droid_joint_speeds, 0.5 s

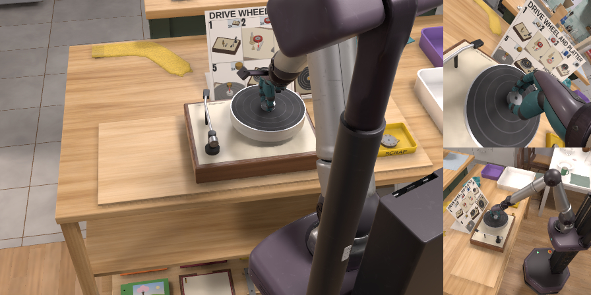R joints 12 31 -8 107 8 6 -2, 566 -161 161, 0 0 -100, 92 -39 0, 27, tips 15 26 124, 24 67 125, 6 69 126, -10 43 56, -22 42 51. Torso joints 710. Base. Camera -392 533 1112, 63 -36 -69, -50 -87 0

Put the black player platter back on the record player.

[0.03, 0.08, 0.03, 0.01, 0.00, -0.09, 0.00, 0.87, 0.000, 0.000, 0.000, 0.000, 0.000, 0.000, 0.000, 0.000, 0.000, 0.000, 0.000, 0.000, 0.000, 0.000, 0.000, 0.000, 0.000, 0.000, 0.000]
